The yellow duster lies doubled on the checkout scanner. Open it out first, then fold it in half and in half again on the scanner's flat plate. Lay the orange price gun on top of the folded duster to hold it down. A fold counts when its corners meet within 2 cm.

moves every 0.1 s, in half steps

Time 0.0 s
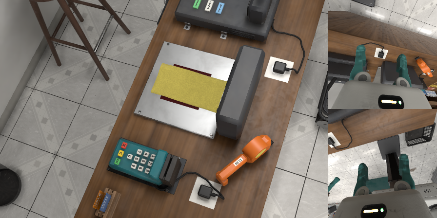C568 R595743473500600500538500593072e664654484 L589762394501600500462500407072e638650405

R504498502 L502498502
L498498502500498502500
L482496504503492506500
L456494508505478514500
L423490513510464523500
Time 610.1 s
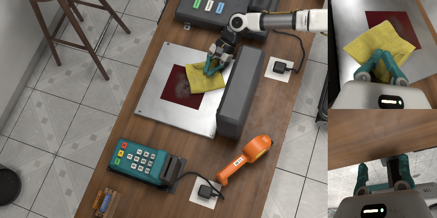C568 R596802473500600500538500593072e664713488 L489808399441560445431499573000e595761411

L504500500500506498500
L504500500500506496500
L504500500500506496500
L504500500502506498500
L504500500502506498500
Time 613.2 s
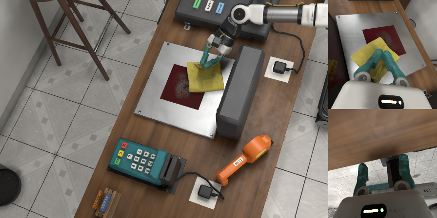C568 R596802473500600500538500593072e664713488 L487791398436558448437500578000e597754408

L506430505494500504540
L510410503495500506540
L518400496495500506538
L529400486497500506500
L538408473496500504500
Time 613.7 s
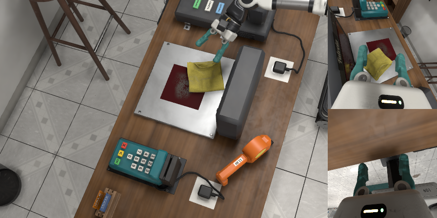C568 R596802473500600500538500593072e664713488 L491768397433552446437500578064e601742407

L546428456e544432472
L553446441502500498500
L558468427505498494500
L561484419507498491500
L563494412509500489500
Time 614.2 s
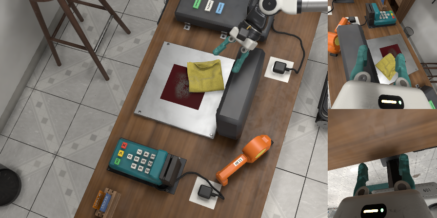C568 R596802473500600500538500593072e664713488 L504759380435555447437500578064e614726397

L565498412509500489500
L565502412509500489500
L567504410509500489500
L565506410509502489500
L563508412509502489500
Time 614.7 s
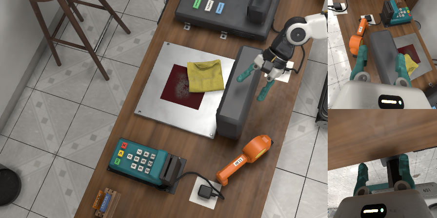C568 R596802473500600500538500593072e664713488 L520760357440565453438500579064e628718388

L557518413507500489500
L549528418507500489500
L538544423505500492500
L530556429505500494500
L519564442
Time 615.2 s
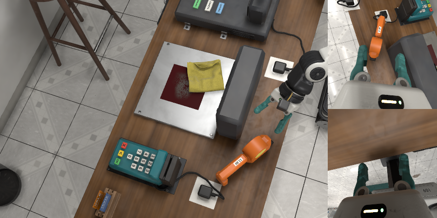C568 R596802473500600500538500593072e664713488 L529771337445571457438500579064e634720379

L513564459502500498500
L506560475
L503550488
L500534498
L500520502
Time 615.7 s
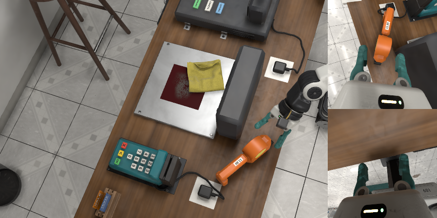C568 R596802473500600500538500593072e664713488 L530784332445572457439500579064e631724375

L502508502
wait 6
L502496502
hold
hold
hold
L496508496
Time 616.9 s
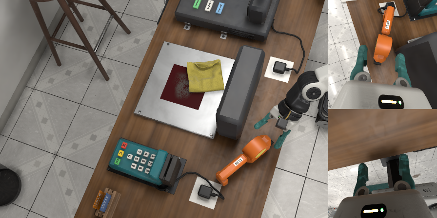C568 R596802473500600500538500593072e664713488 L530785332445572457439501579064e631724375

L487520493
L475536486
L466548483
L464552479
L468548481
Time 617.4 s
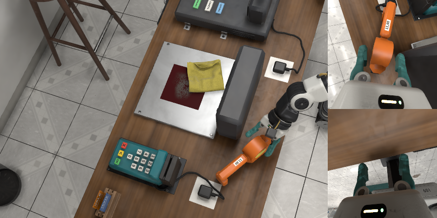C568 R596802473500600500538500593072e664713488 L522795328446572457438500579064e623733372

L474538482
L481526486
L489514491
L494508495
hold
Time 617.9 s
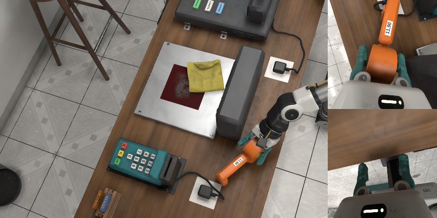C568 R596802473500600500538500593072e664713488 L517802325445572457438501579064e618741370

hold
hold
L502498502500500500460
L502498502500500500460
L504496502500500502460
hold
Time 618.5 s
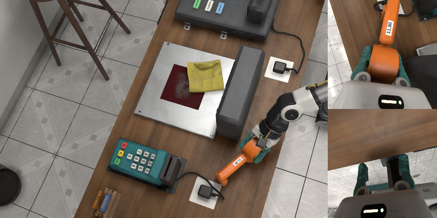C568 R596802473500600500538500593072e664713488 L517802325445572457438500579043e618741370

L504494502500500500460
L504494502500500500490
L504496502500500500490
L502496502500500500490
hold
hold
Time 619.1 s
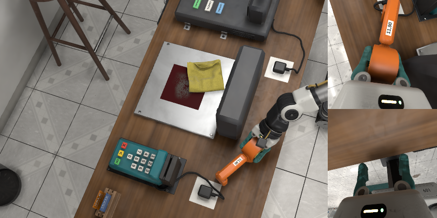C568 R596802473500600500538500593072e664713488 L517802325446572457439501579042e618741370

hold
L504490502
L504484502
L506470499
L506456499
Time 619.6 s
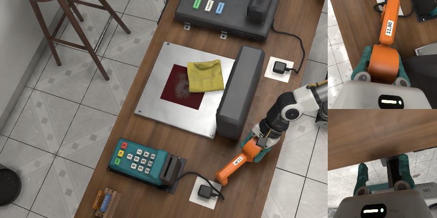C568 R596802473500600500538500593072e664713488 L518799325446572457439501579042e619740370

L508432499
L508414499
L506400499498500502500
L504390502498500504500
L503384506496500504500
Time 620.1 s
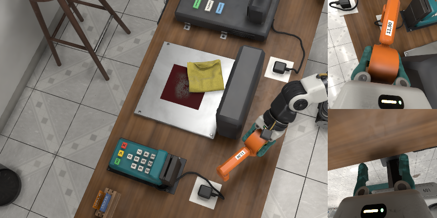C568 R596802473500600500538500593072e664713488 L519778324445571457438500579042e622734371

L501384510496500504500
L496392522495500506500
L489406537495500508500
L481422560493500509500
L477438578493500509500
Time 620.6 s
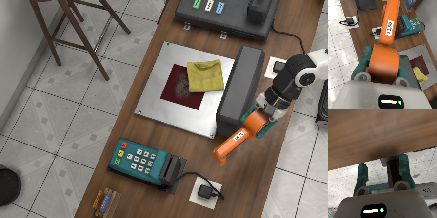C568 R596802473500600500538500593072e664713488 L516754332441567454438500579042e622729377

L472450595493500511500
L468460601493500511500
L469470603491500511500
L467476605491500511500
L467484605493500509500
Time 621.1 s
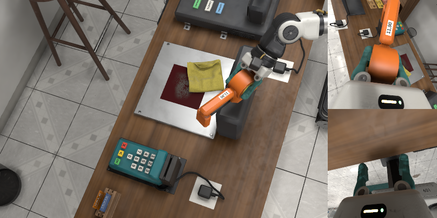C568 R596802473500600500538500593072e664713488 L508745357436558449438500579042e619725388

L467488609493500509500
L467490609493500511500
L467492607493498511500
L467500603493500509500
L466514597495500506500
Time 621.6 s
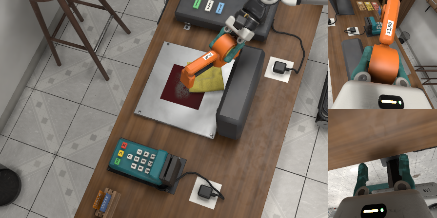C568 R596802473500600500538500593072e664713488 L498744384433550445437501578042e611729401

L467532583
L468552571502502500500
L474570550505504494500
L483584536507504489500
L494588521511502487500
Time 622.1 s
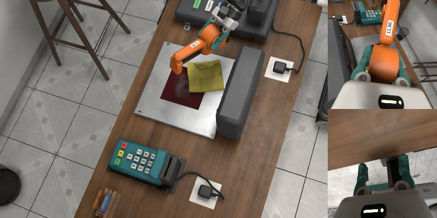C568 R596802473500600500538500593072e664713488 L490759400433553448439501579042e601742411

L501588512513502485500
L506584505515502483500
L506578501513502483500
L508566501511502485500
L508552503509500489500
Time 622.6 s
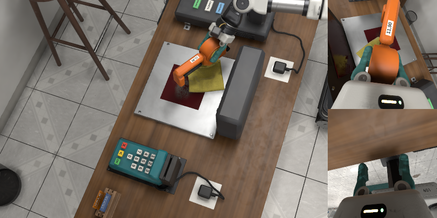C568 R596802473500600500538500593072e664713488 L490781401441568455440501580042e598750410

L508534503505500494500
L506518503504500496500
L506508501
hold
hold
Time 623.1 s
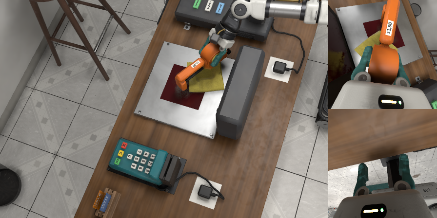C568 R596802473500600500538500593072e664713488 L490787401444571458440500580042e597752409

L504494502
hold
hold
L508502501500494500500
L512508499500490500500
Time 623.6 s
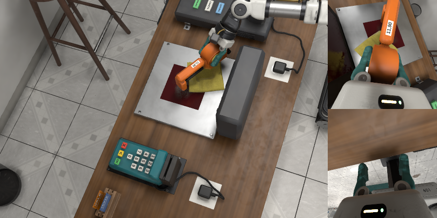C568 R596802473500600500538500593072e664713488 L490787401445571457439500579042e597753410

L516516499500484500500
L518518498500482500500
L514520499500488500500
L510518499500494500500
L506516499
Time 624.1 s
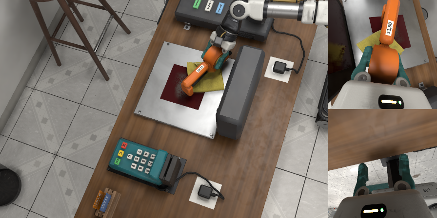C568 R596802473500600500538500593072e664713488 L493793401450572451430500572042e596755411

L504514502
L503508506500504500500
L501502508500506498500
L501498508502508498500
L499500508502506500500
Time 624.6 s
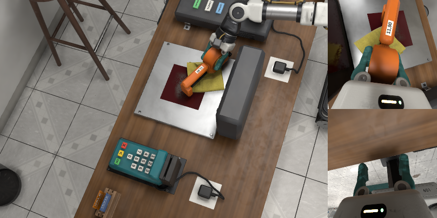C568 R596802473500600500538500593072e664713488 L492796402450573453433501574042e596756411

L499498506500506502500
L501500506
L503498506500504500500
hold
hold
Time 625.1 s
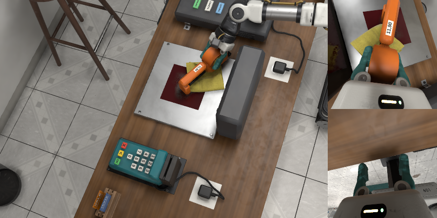C568 R596802473500600500538500593072e664713488 L491797403448573456436500577042e596756411

L504496502
hold
hold
hold
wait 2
L506496499
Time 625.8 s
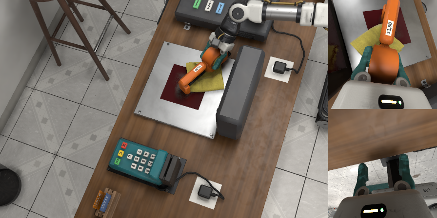C568 R596802473500600500538500593072e664713488 L491797403448573456436500576042e596757411

hold
hold
hold
L504498502
L504500502
L504500502
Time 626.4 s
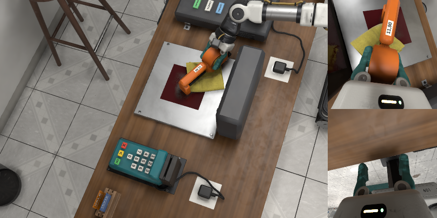C568 R596802473500600500538500593072e664713488 L491797403448573456436500576042e596756411

L504500502
L504500502
hold
L504498502
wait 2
L504498502502500498500
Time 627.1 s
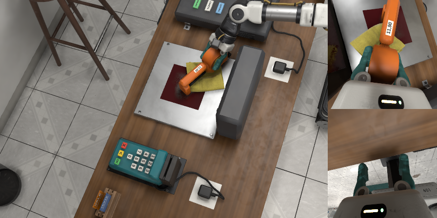C568 R596802473500600500538500593072e664713488 L491798403448573456436500576042e596757411

hold
hold
L504500502
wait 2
L504500500500500500515
L504500500500500500510
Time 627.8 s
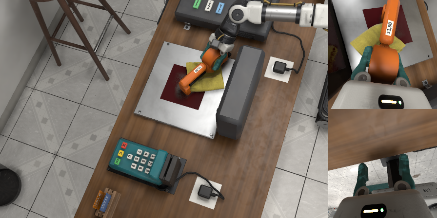C568 R596802473500600500538500593072e664713488 L491798403449574456436501577042e596758411

hold
hold
hold
L504496502500500500497
L504496502500500500490
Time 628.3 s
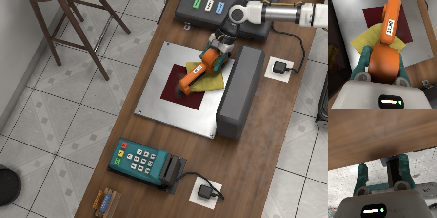C568 R596802473500600500538500593072e664713488 L491798403449574456436501576046e596758411

L504498502500500500504
L504496500500500502508
hold
hold
L504496502500500500497
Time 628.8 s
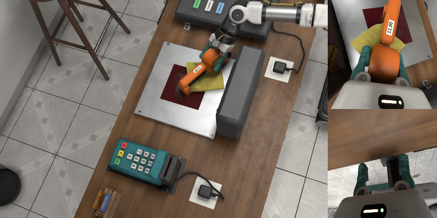C568 R596802473500600500538500593072e664713488 L491798403448574456436500576050e596758411

L504496502500500500490
L504496502500500500504
L506496501500500500508
hold
hold
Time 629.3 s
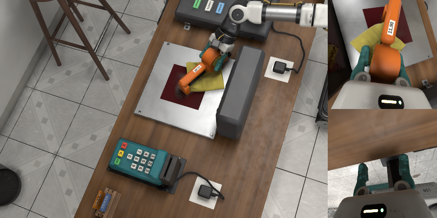C568 R596802473500600500538500593072e664713488 L491798403449574456436500576052e596757411

hold
hold
hold
L504496502500500500514
hold
hold
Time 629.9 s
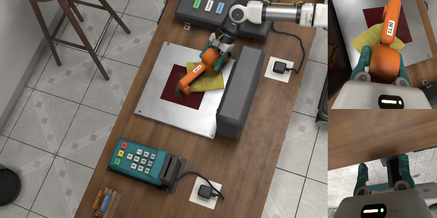C568 R596802473500600500538500593072e664713488 L491798403449574456435500576052e596757411

hold
hold
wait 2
L504496502
L504494504
L504492506
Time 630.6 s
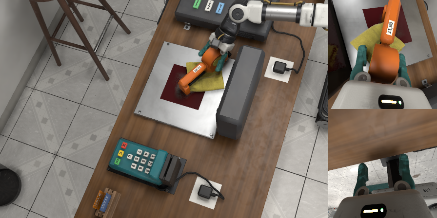C568 R596802473500600500538500593072e664713488 L491797404449574456435500576066e596758411

L509488507
L511482507498500502500
L513472509
L515466509498500502500
L515452511498500502500
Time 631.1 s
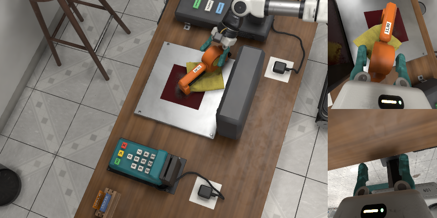C568 R596802473500600500538500593072e664713488 L493792406448573455436501577066e597752410

L515436509496500504500
L514422505495500506500
L512414495491502511500
L508408481487502515500
L505404469485502517500
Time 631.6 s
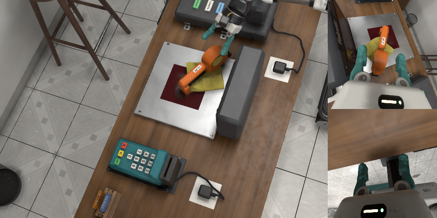C568 R596802473500600500538500593072e664713488 L495771404441564451436501577066e602741409

L503412466487502517500
L502434474489502513500
L503460484493500509500
L503482494
hold
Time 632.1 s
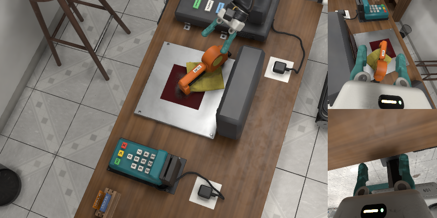C568 R596802473500600500538500593072e664713488 L495760399436556448437500578066e605736407

hold
hold
hold
hold
hold
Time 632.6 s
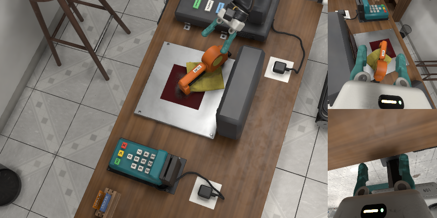C568 R596802473500600500538500593072e664713488 L495760399436556447437500578066e605736407

hold
hold
hold
hold
hold
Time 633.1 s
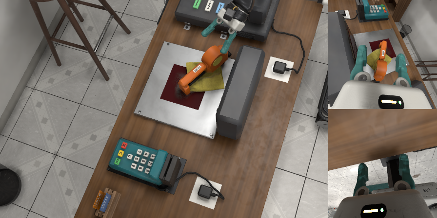C568 R596802473500600500538500593072e664713488 L495760399436556448437500578066e605736407

done
